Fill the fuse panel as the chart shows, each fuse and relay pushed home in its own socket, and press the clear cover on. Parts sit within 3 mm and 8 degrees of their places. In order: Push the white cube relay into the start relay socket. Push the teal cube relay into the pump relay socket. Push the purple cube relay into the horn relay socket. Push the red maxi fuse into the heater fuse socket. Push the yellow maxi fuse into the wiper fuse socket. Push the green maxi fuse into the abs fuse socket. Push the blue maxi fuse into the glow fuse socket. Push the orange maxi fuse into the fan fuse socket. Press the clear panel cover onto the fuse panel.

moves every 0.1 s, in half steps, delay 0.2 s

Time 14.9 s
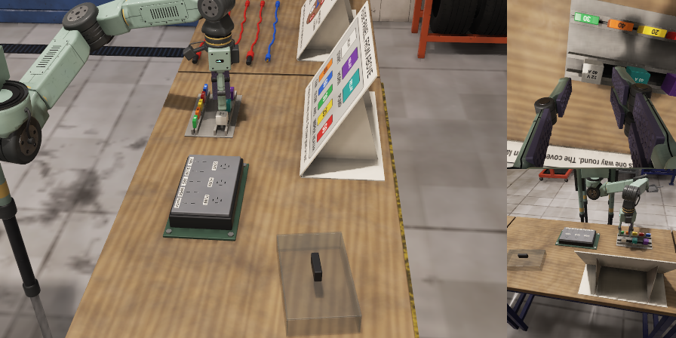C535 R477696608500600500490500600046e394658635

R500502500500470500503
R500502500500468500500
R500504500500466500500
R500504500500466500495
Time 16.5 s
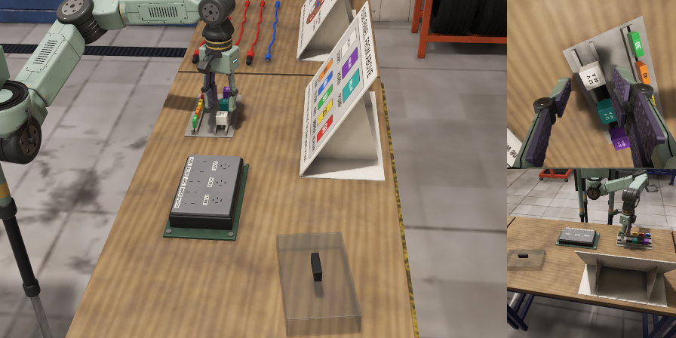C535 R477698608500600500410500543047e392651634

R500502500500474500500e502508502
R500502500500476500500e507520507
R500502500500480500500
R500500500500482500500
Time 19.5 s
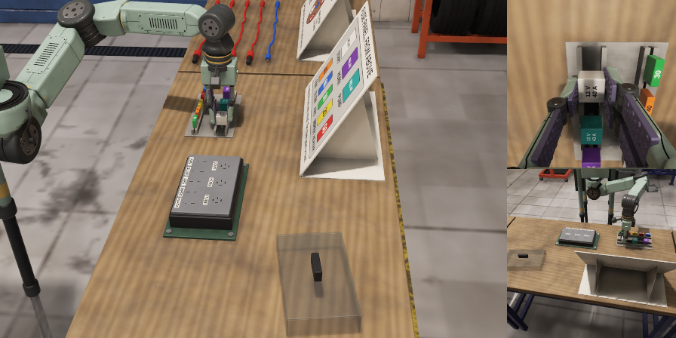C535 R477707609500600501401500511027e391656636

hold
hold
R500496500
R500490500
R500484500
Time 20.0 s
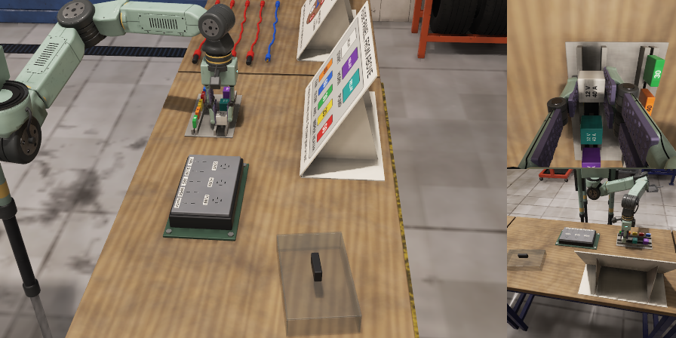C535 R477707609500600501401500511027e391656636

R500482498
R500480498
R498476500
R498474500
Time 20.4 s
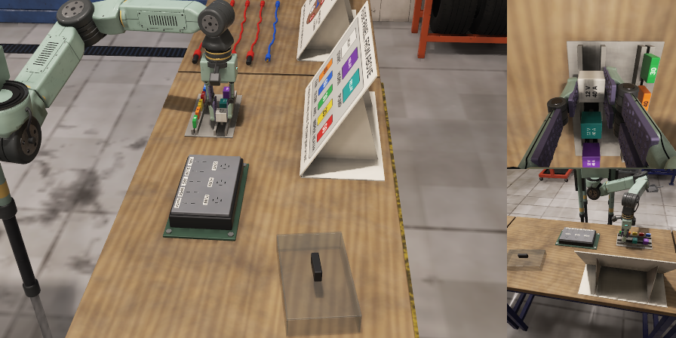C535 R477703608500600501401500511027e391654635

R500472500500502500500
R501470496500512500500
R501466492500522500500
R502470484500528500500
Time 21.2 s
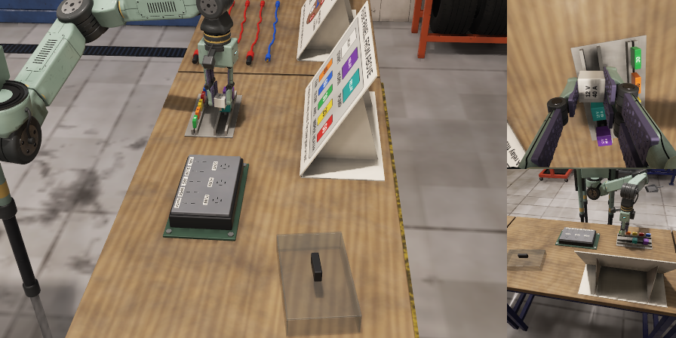C535 R477691603500600500407500536027e394651632

R503498454500534500500
R503500452500536500500
R503500452498536500500
R501498452498536500500
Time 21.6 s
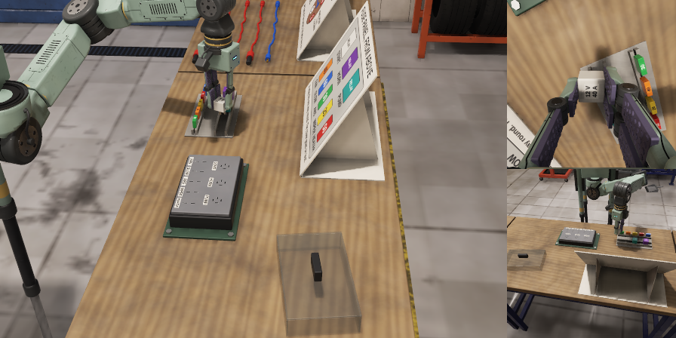C535 R478691595500600501417500556027e399652631

R501498454500536500500
R503500452500536500500
R504502450500538500500
R504502450500538500500
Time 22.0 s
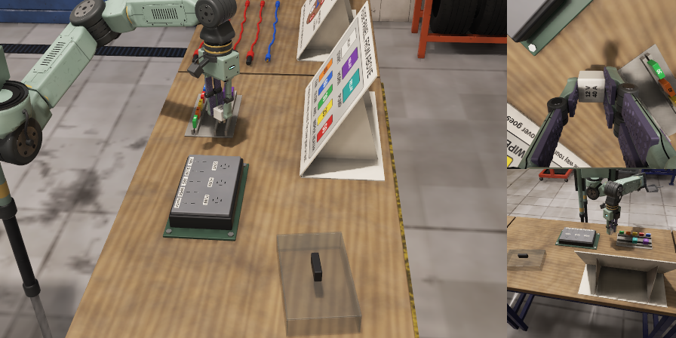C535 R478690584500600500435500576027e404653628

R501500454500536500500
R503500454500534500500
R503500454500534500500
R503500454500534500500
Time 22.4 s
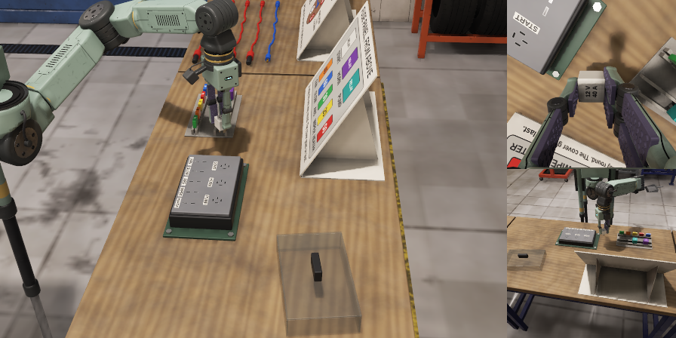C535 R479691574500600500458500591027e410654625

R503498456498534500500
R502498458498532500500
R502500460500530500500
R502500462500528500500
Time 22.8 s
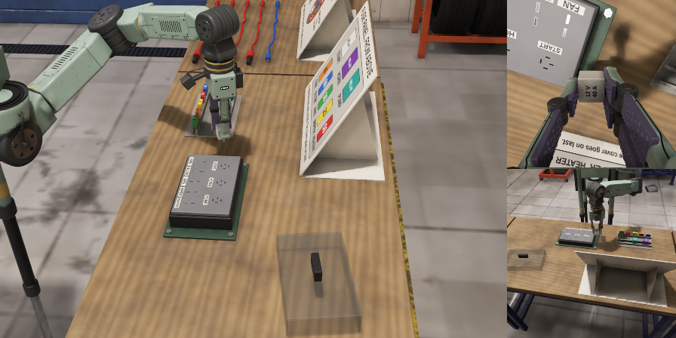C535 R479691564500600500483500598027e415655621

R503500464500526500500
R503502468500524500500
R503504470500522500500
R502506474
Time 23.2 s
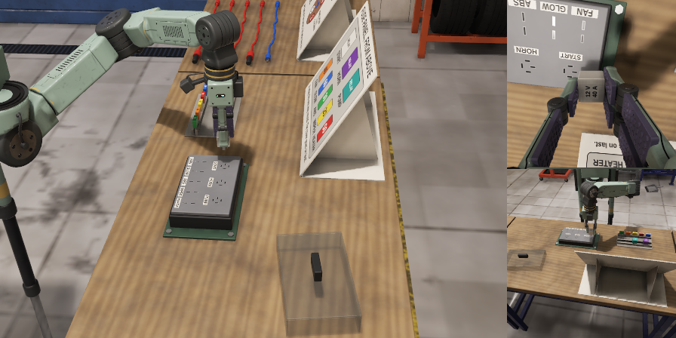C535 R480691556500600500503500600027e420656617

R501510478
R500512484e503498494
R500514490
R501512494
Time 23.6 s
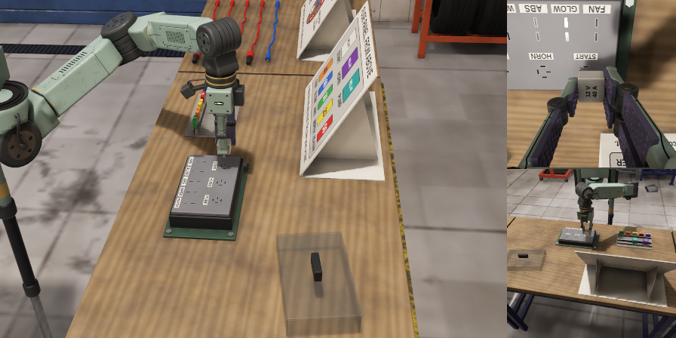C535 R480692551500600500511500599027e422657615

R500512498
R500508498500502500500
hold
hold
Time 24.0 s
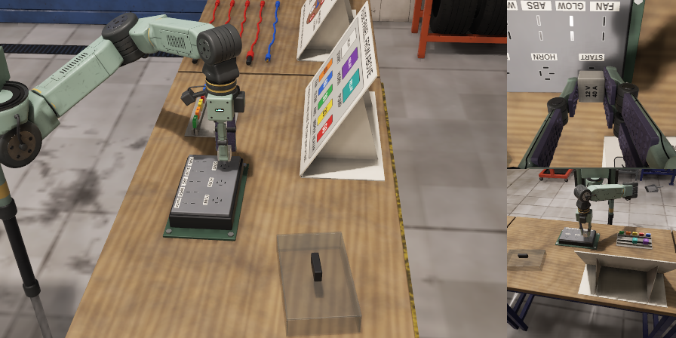C535 R480695550500600500511500599027e423657615

hold
R500500502
R498502502500498500500
R498504502
R498506500
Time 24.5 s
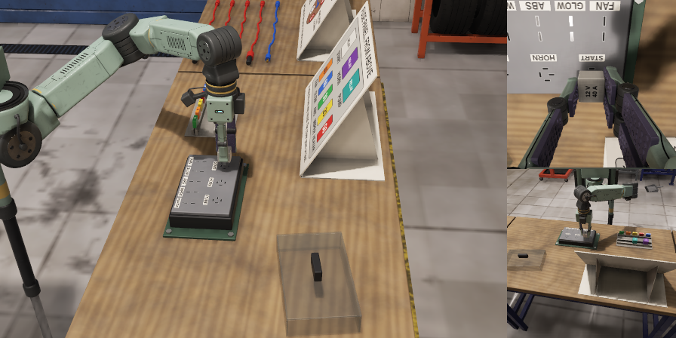C535 R480695550500600500511500599027e423657615

R500506500
R500506500
R500504500
R500504500
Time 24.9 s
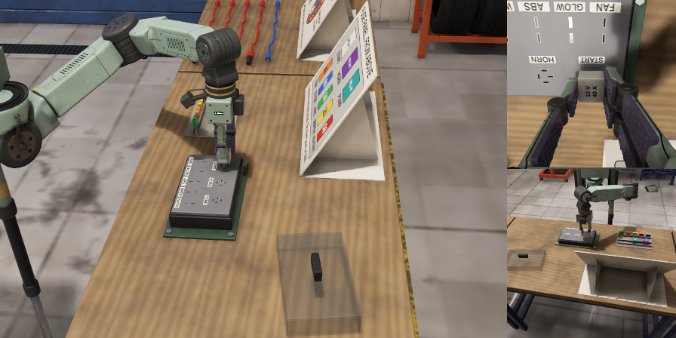C535 R480697550500600500511500599027e423658616

R500504500
R500506502
R500506502
R500504500
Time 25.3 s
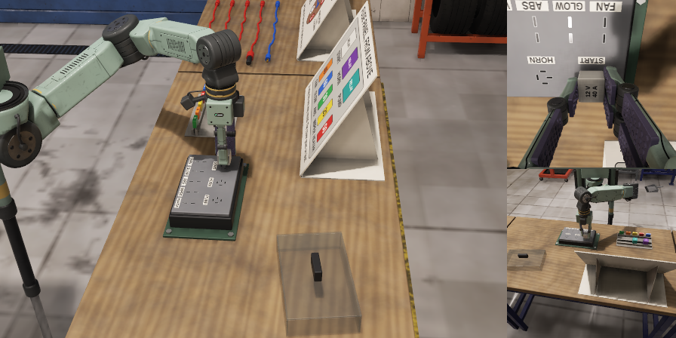C535 R480698550500600500511500599027e423659616

R500506500
R498506502
R498506502
R500508502
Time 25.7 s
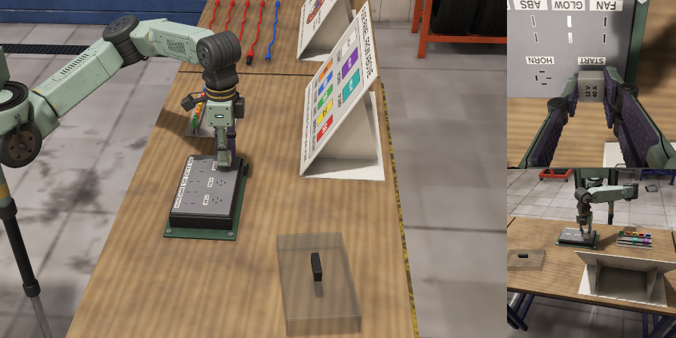C535 R480698550501600500511500599027e422659616

R500500500500500500500
hold
hold
hold
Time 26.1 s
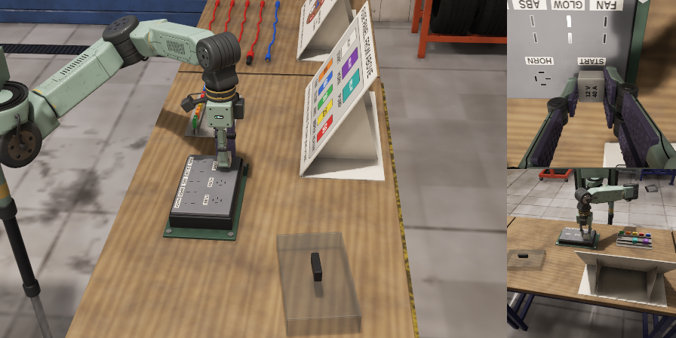C535 R480699550501600500511500599027e422659616

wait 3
R500500502500500502500
R500502502
R500504502
R498508500502500500500
R498510500
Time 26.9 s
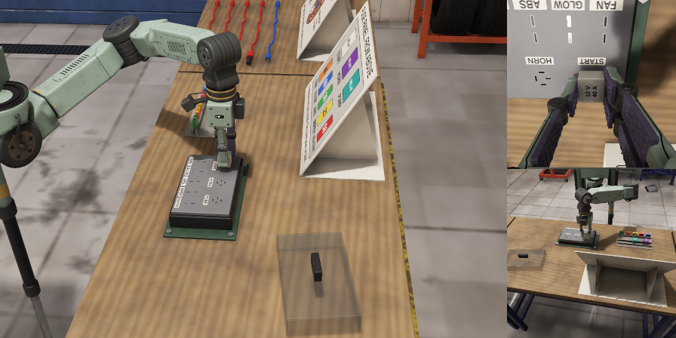C535 R480699550500600499511501599027e422659616

R498510500
R498512502
R500514502
R500516502
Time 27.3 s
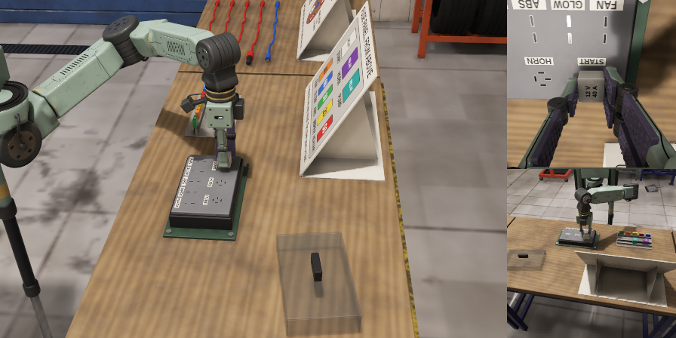C535 R480699550501600500510500599027e422659617

R500518502
R498520502
R498520502
R500518502
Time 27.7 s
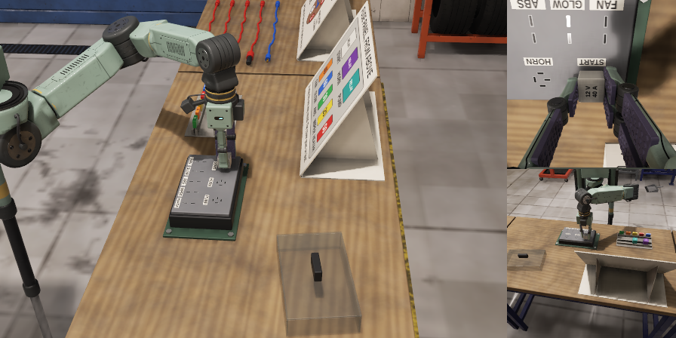C535 R480700550501600500511500599027e422660617

R500518502
R500520502
R500522502
R500524502
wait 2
R500518502
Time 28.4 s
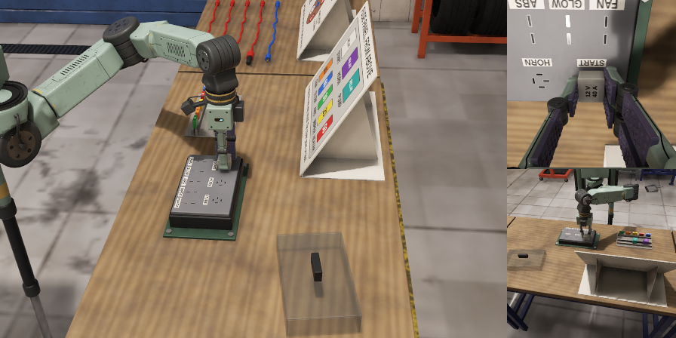C535 R480700550501600500511500599027e423660617

R500510502
R500504502
R500498502
R500496502
R500494502
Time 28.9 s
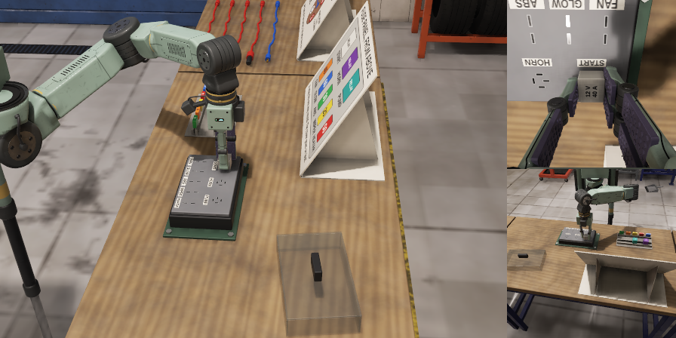C535 R480700550500600500511500599027e423660617

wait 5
R500498500
hold
hold
hold
R500500500
hold
hold
hold
R500500500500500500515
hold
hold
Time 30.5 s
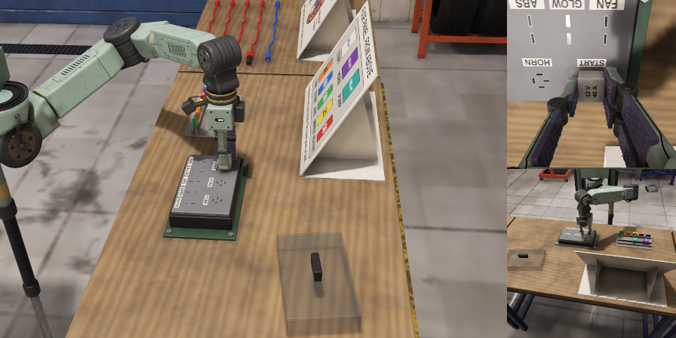C535 R480700550500600500511500599027e423660616

hold
hold
hold
R500498500
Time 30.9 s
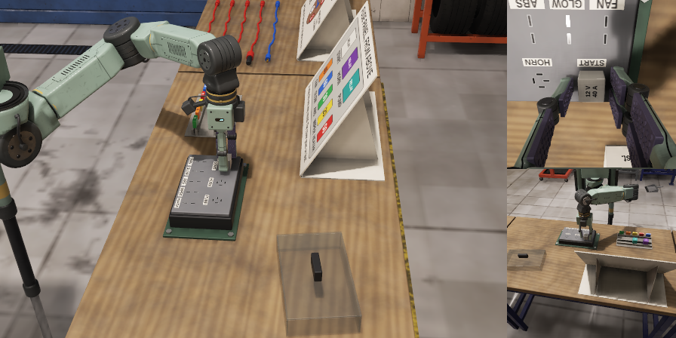C535 R480700550500600500511500599042e423660616

R500490500
R498480500
R498476500
R500474500
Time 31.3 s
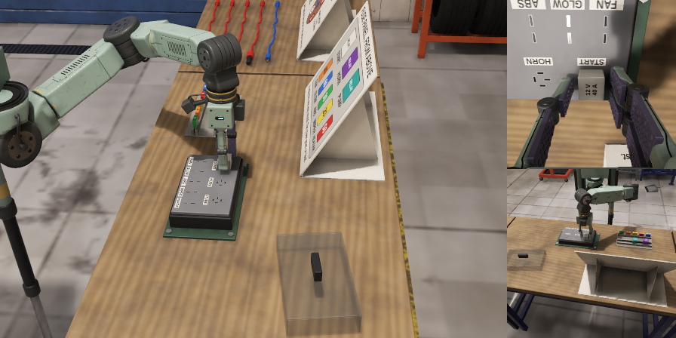C535 R480697550500600500511500599042e423659616

R500478500
R500482500
hold
hold
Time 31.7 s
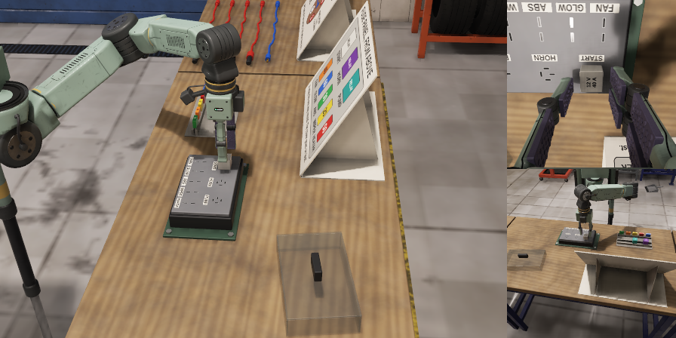C535 R480693550500600500511500599042e422657615

R500500500
R500494502
R501488504
R500488510500498500500
R499490518500494500500
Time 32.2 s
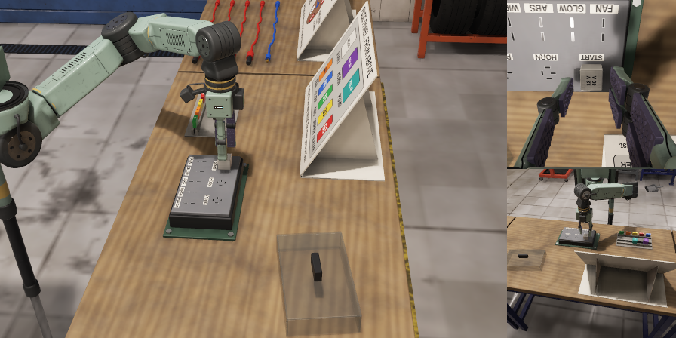C535 R480692550500600500511500599042e422656615

R498492524500488500500
R500494528500482500500
R499498532500478500500
R499500534500478500500
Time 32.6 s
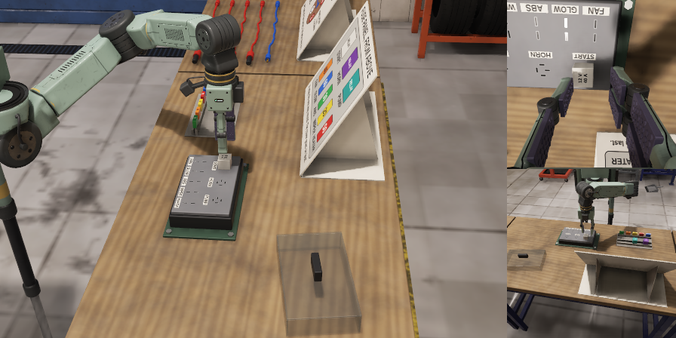C535 R480690554500600500504500600042e420655617

R500500538500476500500
R500500540500472500500
R499500546500470500500
R499498548500470500500
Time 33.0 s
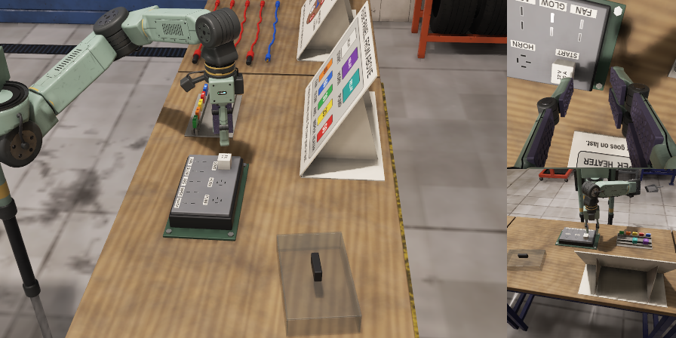C535 R480690562500600500487500599042e415655621

R500498551500468500500
R500500551502468500500
R498500554502466500500
R498500556500464500500
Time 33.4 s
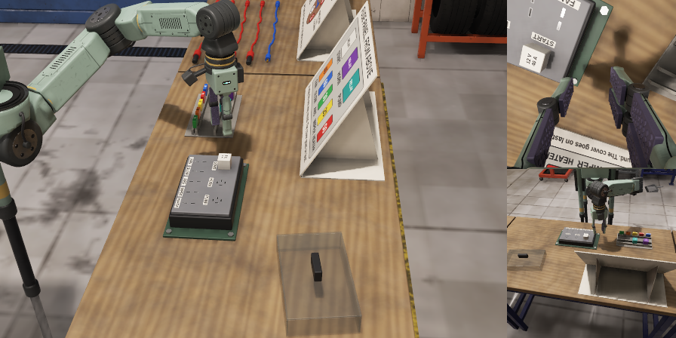C535 R480690572500600500464501593042e410654625

R497500558500462500500
R499500559500462500500
R499500559500462500500e472488512
R499500559500462500500
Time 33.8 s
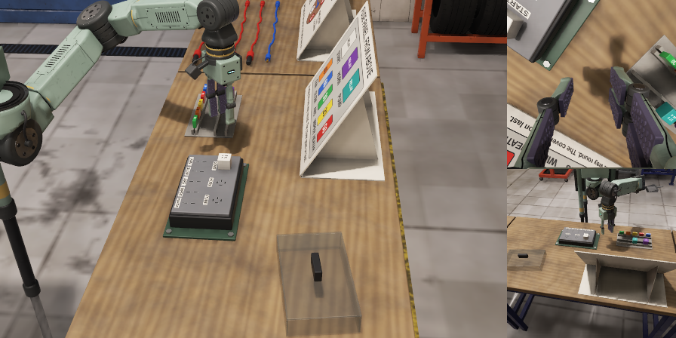C535 R479690584500600500440500580042e404654629

R499500561500460500500
R499500561502462500500
R499500561502462500500
R499500559500462500500
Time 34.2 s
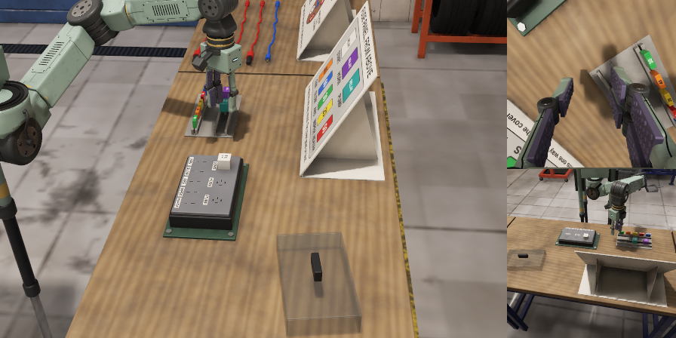C535 R479690597500600500420500560042e398652631

R499500559500462500500
R500500557500464500500
R500500555500466500500
R498502552500468500500
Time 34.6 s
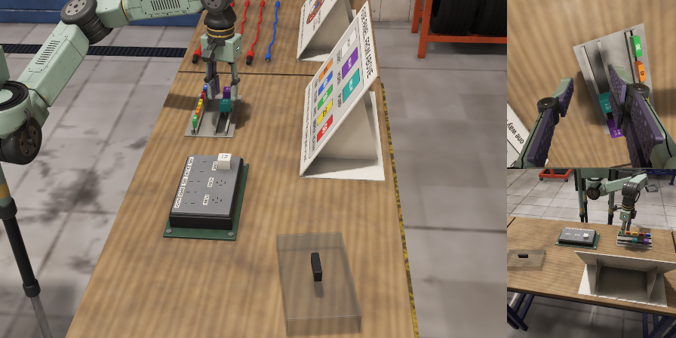C535 R479690610500600500406500535042e394652633

R499508548502474500500
R500516542502480500500
R501526533
R499532522
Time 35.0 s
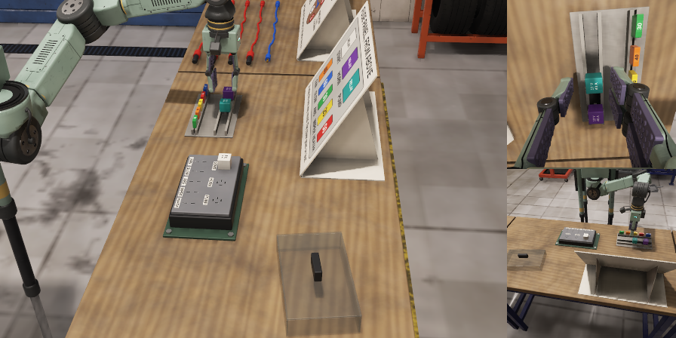C535 R479691621500600500401500514042e392652634

R498536512
R499536504
R502532502
R500530502
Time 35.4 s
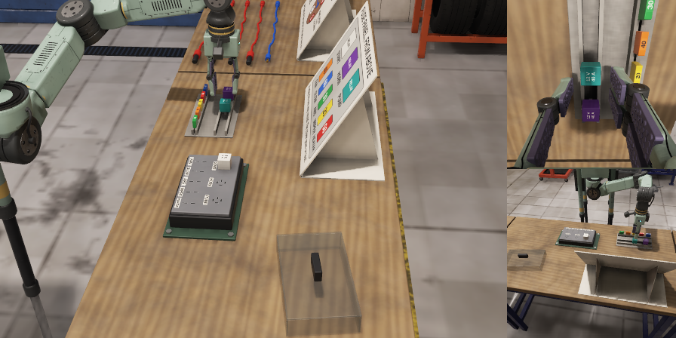C535 R478698625500600500401500512042e391656636

R500526500
R500522498
R500518500
R500516500
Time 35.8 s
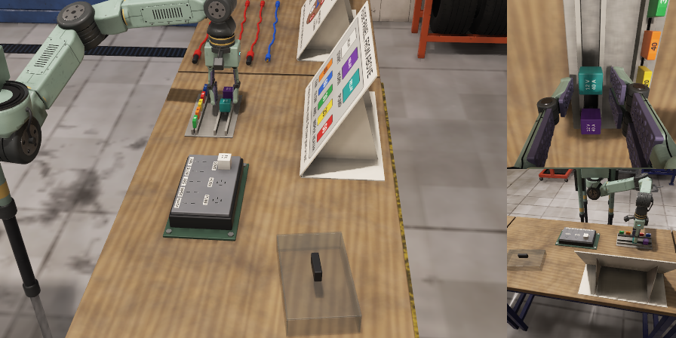C535 R479704625500600500401500512042e391659637

R500510500
hold
hold
hold
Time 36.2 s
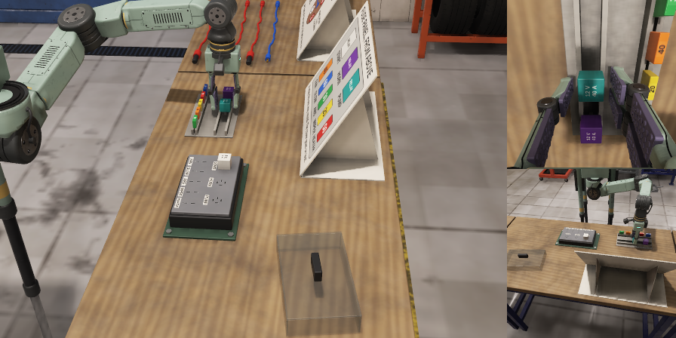C535 R478707625500600500401500512042e390660638

R500500500500500500477
hold
hold
hold
hold
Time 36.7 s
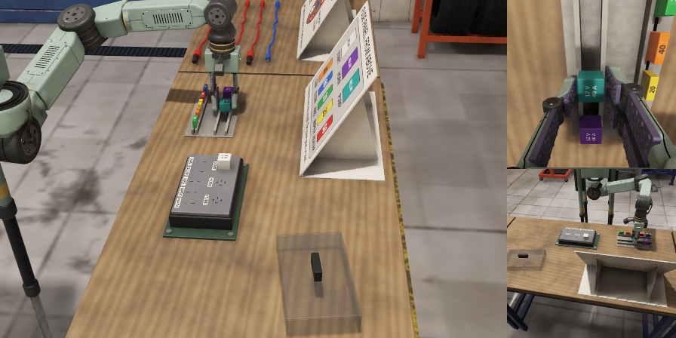C535 R478707625500600500401500512028e390660638

hold
hold
hold
hold
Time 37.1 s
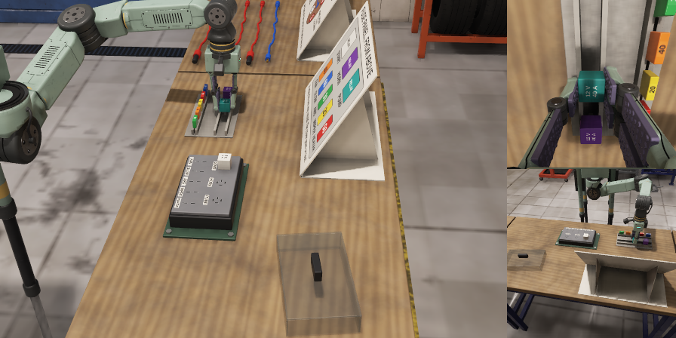C535 R478707625500600500401500512027e390660638

hold
R500492500
R500484500
R500476500
R500472500
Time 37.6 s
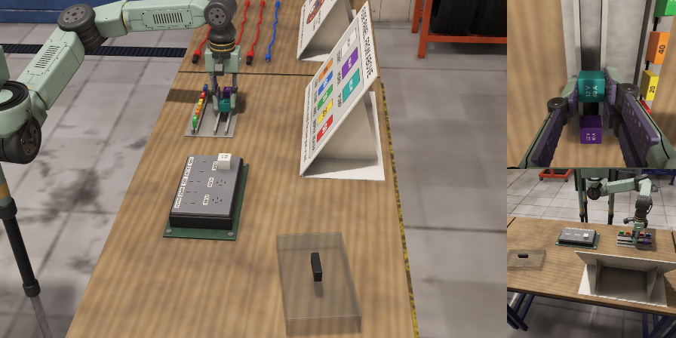C535 R478705625500600500401500512027e390659637

R500466500
R500462500
R500458500
R499456496
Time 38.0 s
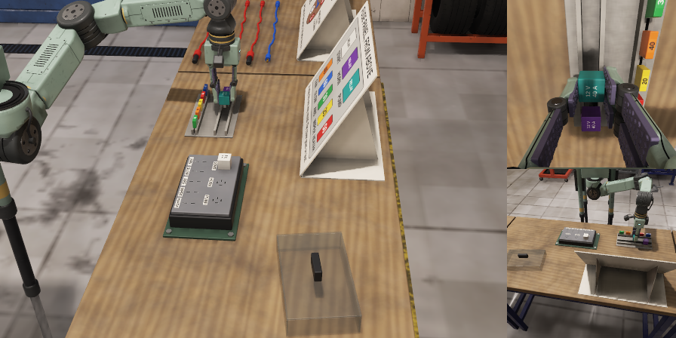C535 R479698625500600500401500512027e391656636

R498454486500508500500
R498458471500518500500
R500472458500524500500
R500484443500528500500
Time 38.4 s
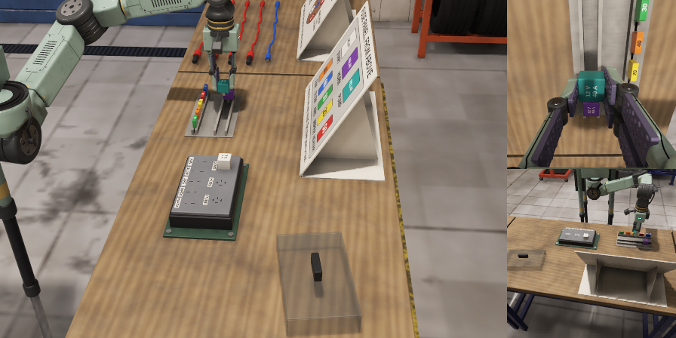C535 R478690623500600500401500515027e392652634

R500496435500530500500
R500500431500532500500
R501502427500534500500
R499500425498534502500e518496489
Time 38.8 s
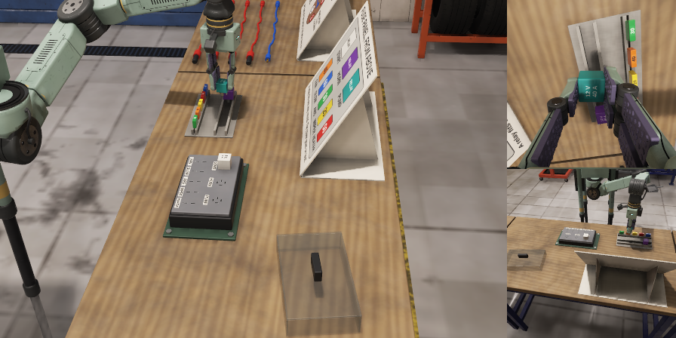C535 R478687611500600501407500536027e395651632

R497500425498534502500
R498500423500536500500
R498500419500538500500
R498498419500538500500
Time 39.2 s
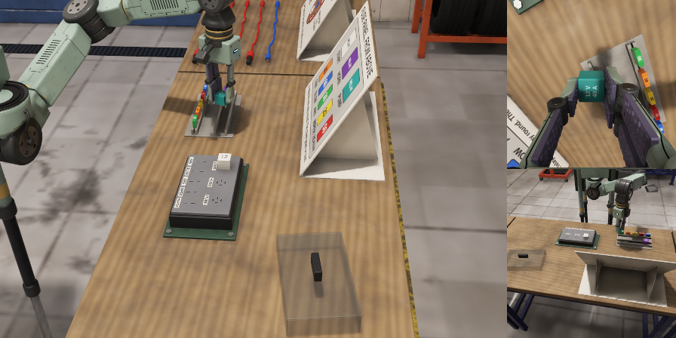C535 R478687595500600501419500558027e399650630

R498498421498536500500
R498500421498536500500
R500500419500538500500
R500500421500536500500
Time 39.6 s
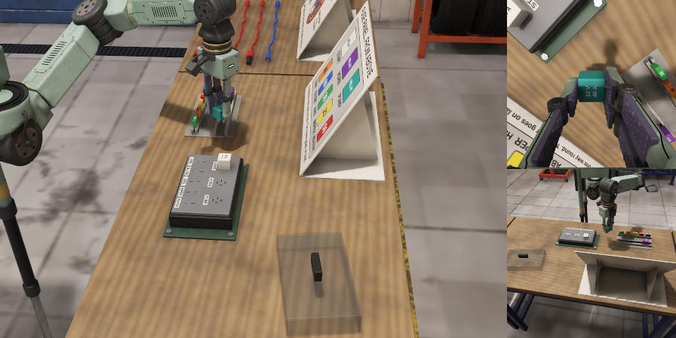C535 R478687575500600500441500581027e407651625

R498498421500536500500
R498498421498536500500
R498500423498536500500
R497500427500534500500e534496465
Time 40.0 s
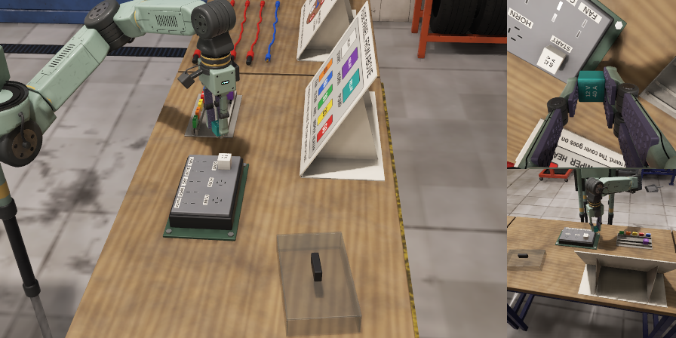C535 R477687560500600501462499592027e416651619

R498500431500532500500
R498500431500532500500
R498502433498532500500
R499500437498530500500
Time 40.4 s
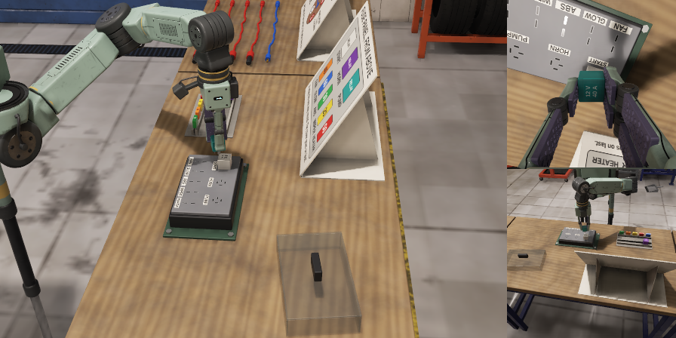C535 R477687544500600501486500599027e423651610

R499500439500526500500
R499500441500522500500
R500502447
R499506453498504500500
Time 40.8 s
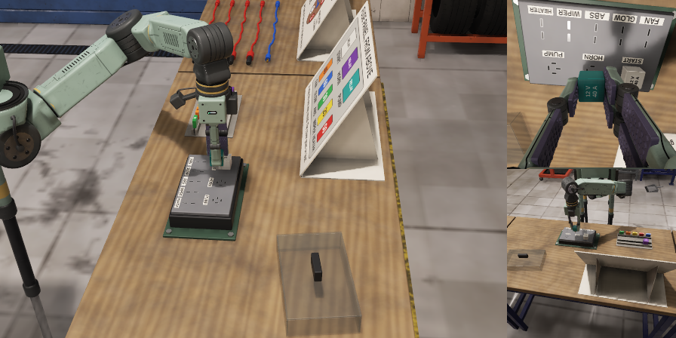C535 R477687529500600500509500600027e430651602

R498512461
R499518469500500500500
R499524478
R500526486
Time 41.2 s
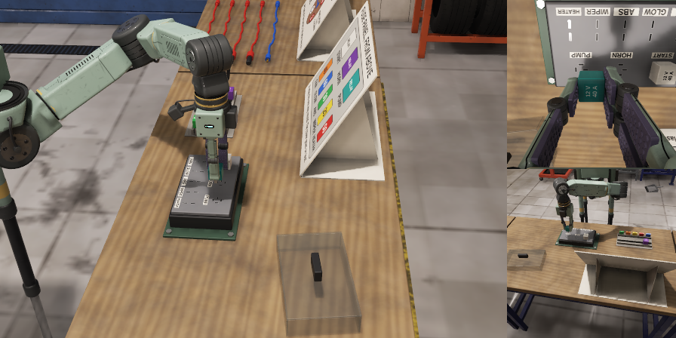C535 R477689522500600500511500599027e433652596

R501524494
R500518498
R500510500
hold
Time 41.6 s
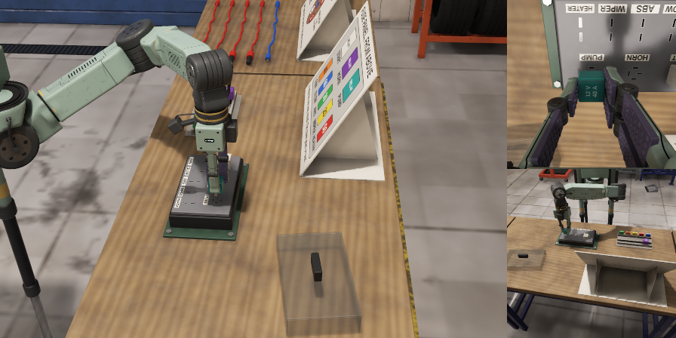C535 R477694519500600500511500599027e435654596

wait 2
R500500500
R500502502
R500504502
R500506500
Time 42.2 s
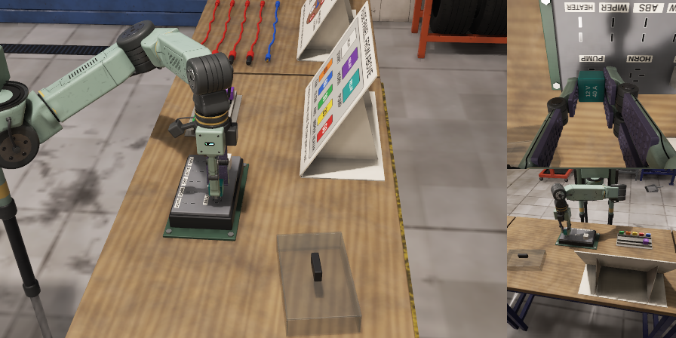C535 R477695519500600500511500599027e435654596

R500506500
R500506500
hold
R500504500
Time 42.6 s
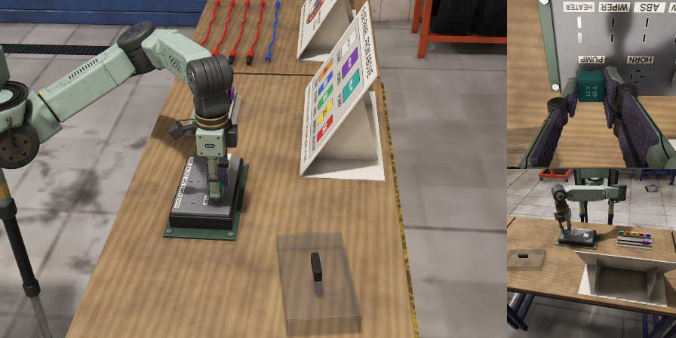C535 R477696519500600500511500599027e435655597

R500506500
R500506500
R500504500
R500504502
